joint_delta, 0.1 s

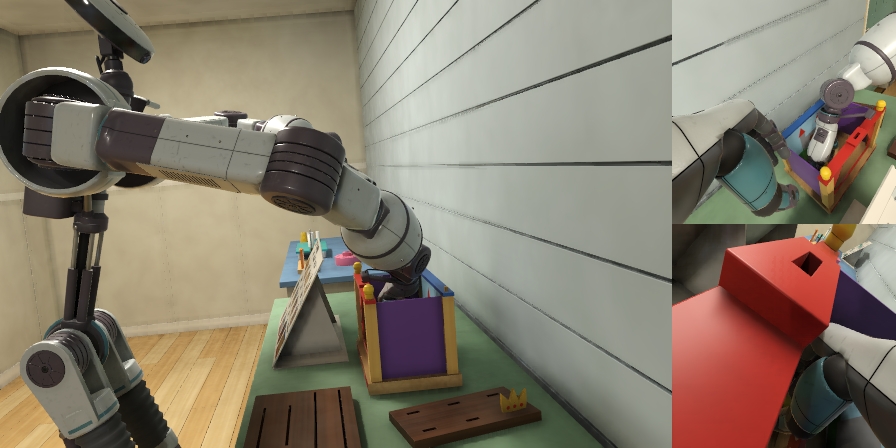R joints 91 25 -111 84 110 -36 -51, 643 50 811, 1 -4 -100, -7 100 -4, 21, tips 21 29 154, 22 86 154, 8 54 93. L joints 125 70 -121 122 -92 37 -150, 584 215 1102, -13 -26 -96, -89 45 0, 38, tips 21 -29 153, 30 -87 154, 6 -87 155. Torso joints 540. Base. Camera 473 -1225 1252, 4 99 -11, 100 -5 -9

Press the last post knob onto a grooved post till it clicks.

R499501499502498502501501t500500500i500500501m500500500 Lt500500500i500500500m500500500 B500500500
